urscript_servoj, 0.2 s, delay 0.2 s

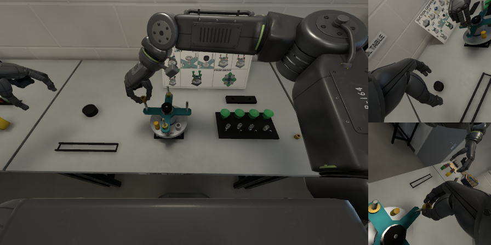R joints 101 11 -94 91 120 -55 -32, 417 132 174, 0 0 -100, -26 97 0, 12, tips 12 26 105, 20 49 105, 6 51 106, -9 35 50, -18 34 45. L joints 125 103 -99 121 100 -79 -4, 381 400 222, 0 0 -100, -91 42 0, 64, tips 12 -1 105, 20 -78 105, 5 -78 105, -9 -34 56, -18 -33 50. Torso joints 686. Base. Head 0 57. Camera 123 2 493, 54 0 -84, 0 -100 0
servoj([1.7714, 0.1953, -1.6411, 1.5922, 2.0886, -0.9613, -0.5547]) # right
rq_move(217) # right
set_thumb([0.012, 0.026, 0.105]) # right
set_index([0.020, 0.049, 0.105]) # right
set_middle([0.006, 0.051, 0.106]) # right
set_ring([-0.009, 0.035, 0.050]) # right
set_little([-0.018, 0.034, 0.045]) # right
servoj([2.1812, 1.7892, -1.7236, 2.1130, 1.7421, -1.3715, -0.0672]) # left
rq_move(52) # left
set_thumb([0.012, -0.001, 0.105]) # left
set_index([0.020, -0.078, 0.105]) # left
set_middle([0.005, -0.078, 0.105]) # left
set_ring([-0.009, -0.034, 0.056]) # left
set_little([-0.018, -0.033, 0.050]) # left
set_torso([0.686])
set_base([0.000, 0.000, 0.0000])
set_head([0.0010, 0.9990])

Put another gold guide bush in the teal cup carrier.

servoj([1.7498, 0.1963, -1.6540, 1.5986, 2.0677, -0.9438, -0.5568]) # right
rq_move(255) # right
set_thumb([0.012, 0.032, 0.103]) # right
set_index([0.020, 0.048, 0.105]) # right
set_middle([0.005, 0.047, 0.105]) # right
set_ring([-0.009, 0.035, 0.049]) # right
rq_move(51) # left
set_index([0.019, -0.078, 0.105]) # left
set_base([0.000, 0.000, -0.0001])
